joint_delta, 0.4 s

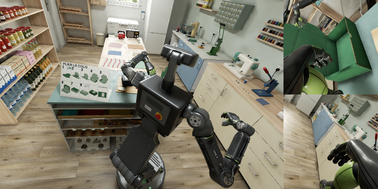R joints -17 47 37 127 83 -64 -21, 391 -342 1013, 36 21 -91, 78 45 42, 47, tips 15 16 125, 21 77 125, 4 78 125, -12 78 121, -28 80 109. L joints 52 63 -34 64 116 -108 -115, 445 421 994, 23 -26 -94, 41 90 -15, 67, tips 15 -6 124, 21 -88 126, 4 -87 125, -12 -88 122, -28 -91 108. Torso joints 441. Base. Camera -546 -270 1701, 61 47 -63, 68 -72 12

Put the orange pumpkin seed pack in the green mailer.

R500500500500500500500501t500500499m500499500r500500500l500500500 L533510492436454506577500t500500501i500500500m500499501r500500500l500501501 B500500500
